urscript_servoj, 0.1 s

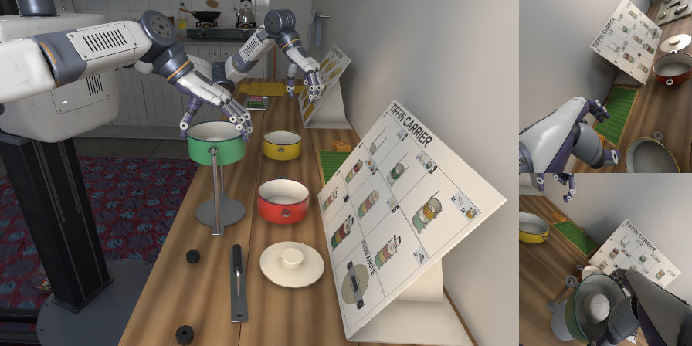R joints 98 30 -86 115 -113 76 -118, 507 -2 205, 1 -1 -100, 90 44 1, 96, tips 14 -18 119, 21 118 116, 4 115 120, -13 112 119, -28 109 99. L joints 47 51 -13 98 62 -94 1, 580 381 203, 0 0 -100, -96 29 0, 58, tips 15 -10 125, 24 -83 125, 7 -83 125, -10 -40 66, -22 -39 59. Torso joints 630. Base. Camera 867 -586 473, -35 81 -47, 91 41 1
servoj([1.7081, 0.5200, -1.5035, 2.0015, -1.9803, 1.3226, -2.0586]) # right
rq_move(0) # right
set_thumb([0.014, -0.018, 0.119]) # right
set_index([0.021, 0.118, 0.116]) # right
set_middle([0.004, 0.115, 0.120]) # right
set_ring([-0.013, 0.112, 0.119]) # right
set_little([-0.028, 0.109, 0.099]) # right
servoj([0.8238, 0.8946, -0.2238, 1.7031, 1.0886, -1.6323, 0.0160]) # left
rq_move(101) # left
set_thumb([0.015, -0.010, 0.125]) # left
set_index([0.024, -0.083, 0.125]) # left
set_middle([0.007, -0.083, 0.125]) # left
set_ring([-0.010, -0.040, 0.066]) # left
set_little([-0.022, -0.039, 0.059]) # left
set_torso([0.630])
set_base([0.000, 0.000, 0.0000])

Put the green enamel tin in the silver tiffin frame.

servoj([1.6979, 0.5240, -1.5108, 2.0105, -1.9951, 1.3171, -2.0505]) # right
set_thumb([0.014, -0.007, 0.122]) # right
set_index([0.020, 0.113, 0.118]) # right
set_middle([0.005, 0.109, 0.122]) # right
set_ring([-0.013, 0.111, 0.119]) # right
servoj([0.8235, 0.8949, -0.2236, 1.7041, 1.0887, -1.6325, 0.0166]) # left
rq_move(103) # left
set_thumb([0.015, -0.009, 0.125]) # left
set_index([0.024, -0.082, 0.125]) # left
set_little([-0.021, -0.039, 0.059]) # left
